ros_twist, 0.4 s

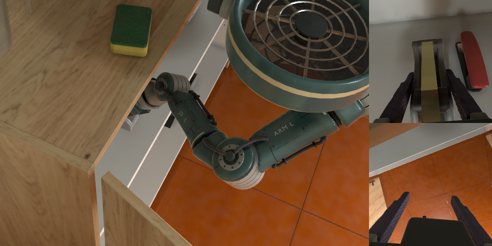R 262 -25 250, -3 7 -100, -43 -90 -5, 80. L 495 233 67, 71 0 -71, 0 -100 0, 58. Camera 135 840 1056, 14 -54 -83, -91 -40 11

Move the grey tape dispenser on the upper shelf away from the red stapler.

right_twist: {linear: {x: 0.000, y: 0.000, z: 0.000}, angular: {x: 0.00, y: 0.00, z: 0.00}}
right_gripper: {position: 0.080}
left_twist: {linear: {x: -0.046, y: 0.100, z: -0.044}, angular: {x: 0.00, y: 0.00, z: 0.00}}
left_gripper: {position: 0.048}
